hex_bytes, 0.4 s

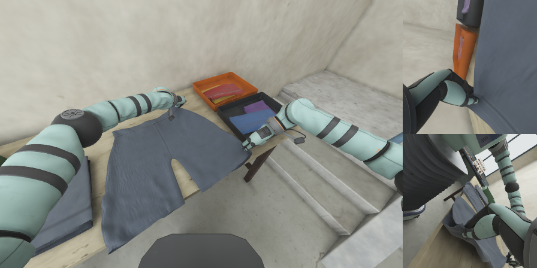R 177 438 289, -25 97 9, -89 -19 -41, 0, tips 10 32 106, 15 44 106, 3 42 107. L -126 467 588, -30 82 48, -79 7 -61, 0, tips 12 -31 106, 18 -42 106, 3 -40 106. Base. Head 0 40. Camera 1320, 0 77 64, 100 0 0

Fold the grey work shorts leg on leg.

7F18187D08117F67FAFE48008008008008008008008008007EE8057E3800800800FFF800800800800800800800800800800800800800800
